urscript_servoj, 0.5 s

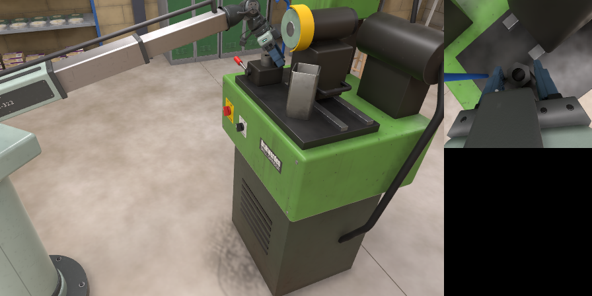R joints -50 102 253 278 -21 -72 36, 827 805 1031, 58 15 -80, 25 -97 0, 52. Camera 1096 -383 1494, -32 74 -59, 92 40 1
servoj([-0.8699, 1.7720, 0.253, 0.278, -0.3694, -1.2492, 0.6370])
rq_move(115)

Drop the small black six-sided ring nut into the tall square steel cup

rq_move(255)
